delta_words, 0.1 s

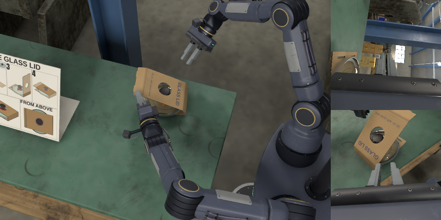R 65 1279 1031, -55 67 -50, -66 1 75, 20. L -119 1284 870, -32 1 95, -3 -100 0, 2. Camera 1394, -1 85 53, 100 1 0

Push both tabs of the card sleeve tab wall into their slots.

R right 18 down 7 near 24 tipaway 4 cw 1 tipright 5 close 5 L right 0 tipaway 0 close 1
